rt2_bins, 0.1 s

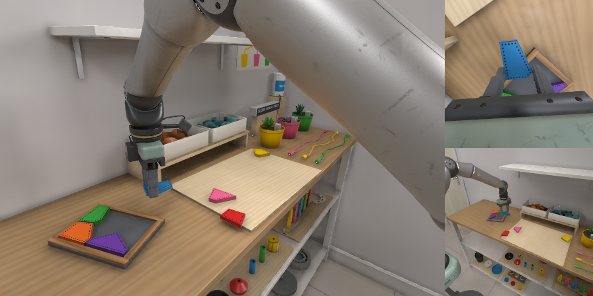R 639 -27 87, 0 0 -100, -91 41 0, 47. Base. Camera 178 301 401, 57 -74 -36, -79 -62 3

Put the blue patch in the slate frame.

0 129 133 127 128 128 113 153 128 128 128
